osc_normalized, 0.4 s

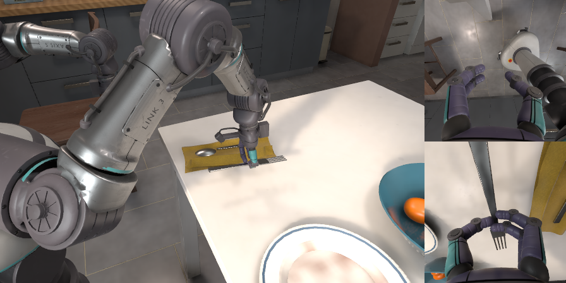R 348 -308 809, 3 -7 -100, 82 58 -1, 0, tips 0 -8 85, 8 6 87, -8 -1 83. L 330 24 867, 0 0 -100, -82 -58 0, 26, tips 0 19 96, 8 -18 96, -8 -19 96. Camera -131 -426 1220, 75 32 -58, 38 -92 -2

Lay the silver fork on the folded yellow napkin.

[0.420, 0.277, -0.010, -0.042, -0.034, -0.015, 1.00, 0.000, 0.000, 0.000, 0.000, 0.000, 0.000, 0.000, 0.000, 0.000, 0.000, 0.000, 0.000, 0.000, 0.000, 0.000, 0.38, 0.000, 0.000, 0.000, 0.000, 0.000, 0.000, 0.000, 0.000, 0.000]
